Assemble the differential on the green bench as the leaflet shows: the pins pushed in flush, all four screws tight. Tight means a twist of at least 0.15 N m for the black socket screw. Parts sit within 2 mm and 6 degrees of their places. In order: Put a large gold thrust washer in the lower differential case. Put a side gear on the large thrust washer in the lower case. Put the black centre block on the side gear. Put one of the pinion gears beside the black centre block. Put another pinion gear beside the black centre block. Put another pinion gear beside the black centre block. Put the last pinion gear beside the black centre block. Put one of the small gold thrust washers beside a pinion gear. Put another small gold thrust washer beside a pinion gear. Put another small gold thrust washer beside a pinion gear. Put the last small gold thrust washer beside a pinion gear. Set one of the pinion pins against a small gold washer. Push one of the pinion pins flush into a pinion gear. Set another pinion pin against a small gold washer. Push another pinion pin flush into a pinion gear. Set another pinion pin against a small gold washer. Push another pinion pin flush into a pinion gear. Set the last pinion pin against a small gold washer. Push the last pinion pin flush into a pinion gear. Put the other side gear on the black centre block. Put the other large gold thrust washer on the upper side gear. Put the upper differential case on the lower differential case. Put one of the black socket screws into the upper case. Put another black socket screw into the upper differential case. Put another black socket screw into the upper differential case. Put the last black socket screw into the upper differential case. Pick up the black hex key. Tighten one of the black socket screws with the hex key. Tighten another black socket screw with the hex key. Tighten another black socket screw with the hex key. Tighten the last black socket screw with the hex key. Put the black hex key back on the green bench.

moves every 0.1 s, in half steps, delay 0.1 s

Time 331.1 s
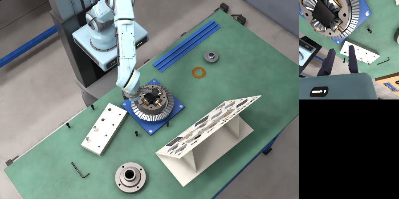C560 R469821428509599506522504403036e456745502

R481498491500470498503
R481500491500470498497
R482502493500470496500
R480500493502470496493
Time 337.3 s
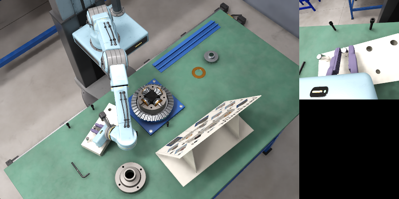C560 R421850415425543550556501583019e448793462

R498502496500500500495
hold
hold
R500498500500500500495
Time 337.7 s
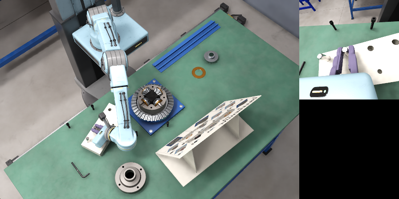C560 R420850414425543550556501583014e448793461

hold
R500500500500500500494
hold
R500500500500500500504
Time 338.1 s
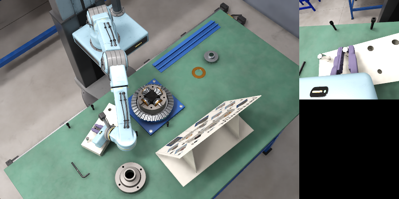C560 R420850414425543550556501583013e448793461

hold
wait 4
R500494500
R498488500
R500480502e494486504
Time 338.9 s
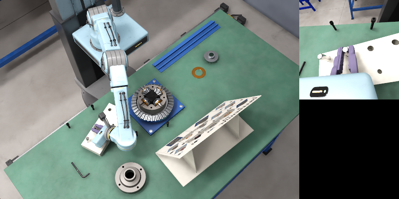C560 R420850414425543550556501583013e448793462

R502474502
R500468502
R502466502
R502464502500498498500
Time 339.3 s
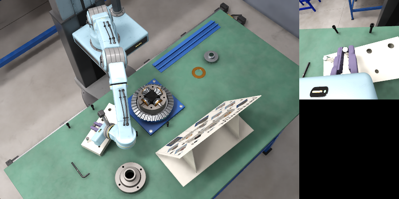C560 R420844414425543550556501583013e448790463

R504464500500496496500
R508468503498494494500
R512474505497492490500
R514482503495488484500
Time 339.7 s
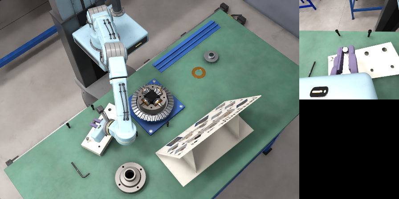C560 R422836415425546547553500585013e448781466

R516490503493486481500
R518492503493484480500
R520490503492480477500
R522488503492480475500
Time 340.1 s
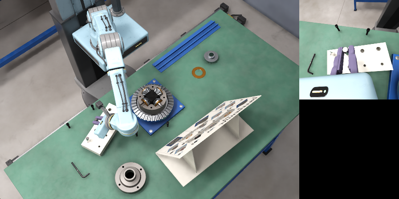C560 R426834416427559536542497591013e444771471

R524488504492480473500
R524490504492480473500
R522488505492480473500e464454528
R524488506492480473500
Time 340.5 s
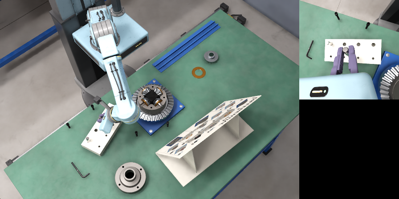C560 R430831416435572522528496596013e440763476

R524490508492480475500
R526492508492480475500
R526492508494480474500
R528494508500480474500
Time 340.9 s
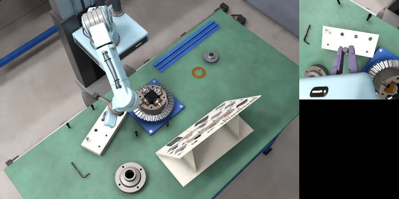C560 R435829418447585508512499599013e433754483

R530496508504478474500
R529498510506478474500
R527498512508480474500
R529500514510480475500
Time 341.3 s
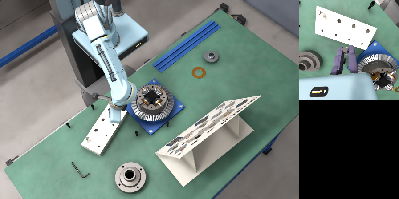C560 R443828420467594502493496600013e426749487

R529502512510478475500
R529502512508478474500
R529502512508480474500
R527500512510480475500
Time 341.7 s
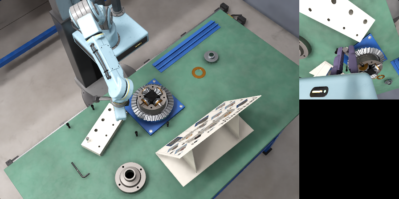C560 R449829423485599504476492597013e421748487

R527500512510478475500
R529500512510478475500
R529500512508480474500e469510488
R529500512508480474500
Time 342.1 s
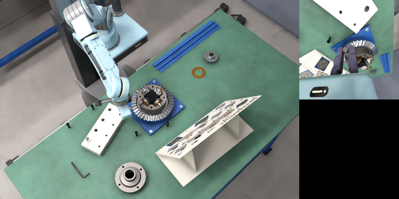C560 R455829425500600509460492591013e417749486

R529500514510480475500
R529500514510480477500
R525498510507480478500
R523500510507482478500
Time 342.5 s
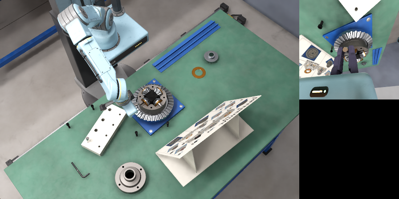C560 R462829428519597518443495582013e410753483

R521508509507486480500
R514520505505490486500
R508530505503494492500
R504532502
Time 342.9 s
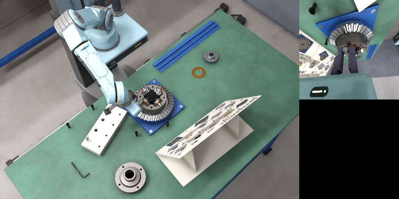C560 R466831430528593524436499576013e407756480

R500528500
R500520498
R500514500
hold
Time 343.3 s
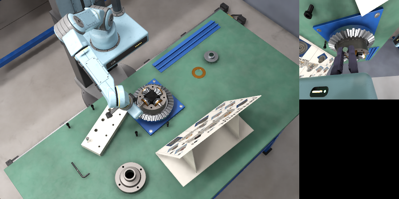C560 R466837430529593525435500576013e407759478

R500502500
hold
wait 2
R500502500
R502506502500498500500
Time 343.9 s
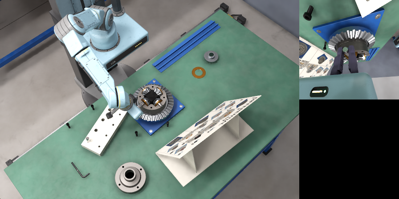C560 R466838430529593524435500576013e407759478

R504510504
R504510504
R502508502
R502506502
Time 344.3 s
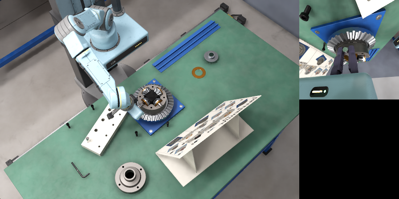C560 R467840430528593525434500575013e407760477

R502504502
R502504502
hold
R502502502
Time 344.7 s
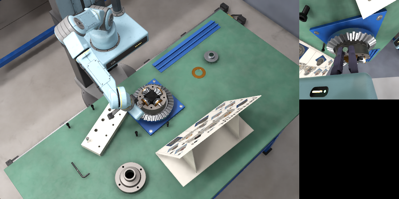C560 R467841431528593525434500575013e407760477

R502502504
R504502504
R504500502
R504500502
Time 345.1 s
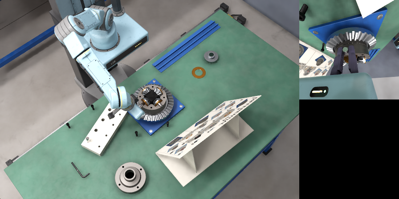C560 R468841431529593525434500575013e407760477

R504500502
R504500502
R504500502
R504502504
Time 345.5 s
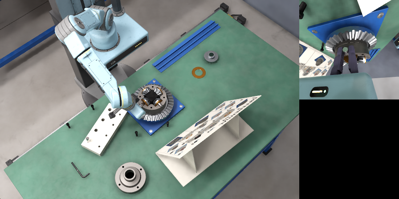C560 R469841432528593525434500575013e407760477

R504502504
R504502504
R504502504
R504502504
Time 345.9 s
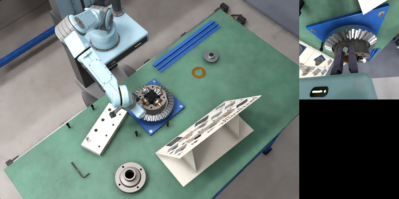C560 R469841433529593525434500575013e408759477

R504502504
R504502502502498500500
R504502502
R502502502500500500500
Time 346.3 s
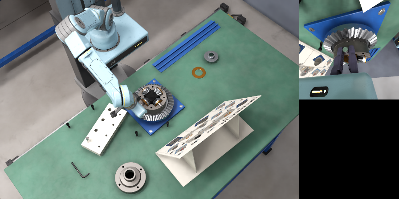C560 R470841434529592526434500575013e408760477

hold
hold
hold
R498502500500500500515
R498500498500500500506
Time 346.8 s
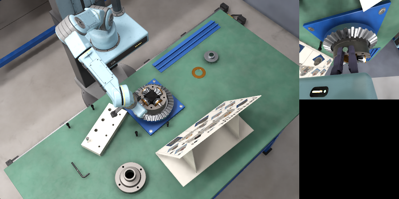C560 R470842434529592526434500575013e408760477

hold
hold
R498500502500500500504
R496500504
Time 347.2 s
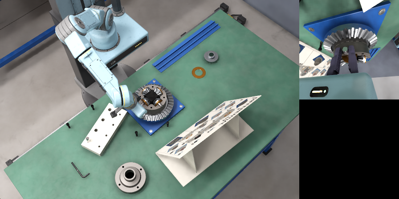C560 R470842434529592526434500575019e408759477

hold
hold
hold
hold
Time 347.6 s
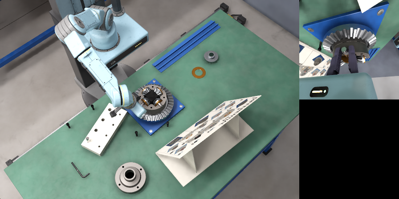C560 R470842434529592526434500575019e407759477

hold
hold
R498500500498500504500
R494500498493500508500
R492500493491500509500
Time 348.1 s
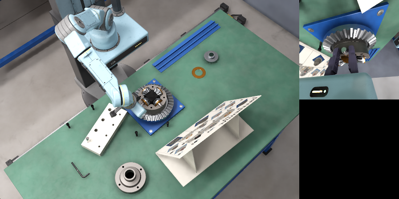C560 R469842434527593524434500575023e408758478

R489502489489500511500
R487502489489500513500
R489500491489500513500
R489500489487500513500
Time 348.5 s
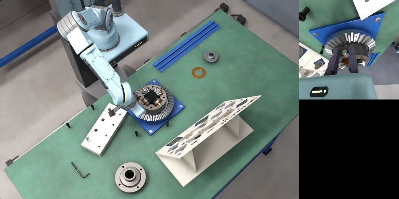C560 R467842432519597517434499575023e412755480

R491500489487500511492
R495500492489500511500
R499500490489500513487
R503498490489500513500
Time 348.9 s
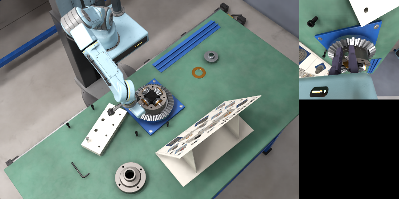C560 R465842430511599509434500575015e415753482

R505498492489500511491
R504500494491500509500
R502502494493500508500
hold
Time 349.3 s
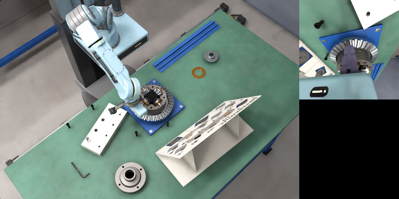C560 R466842428502600502434500575000e420752483

hold
hold
R502500500
hold
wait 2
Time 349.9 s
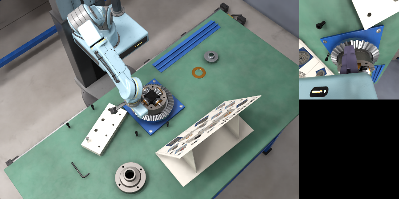C560 R466842428500600501434500575000e421752483

R502500502
R504500504
R508500507
R507500509
R507500509
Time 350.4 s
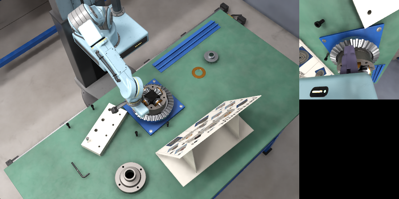C560 R467842429500600500434500575000e422751484

R508500507
R508500507
R505500508
R506500506
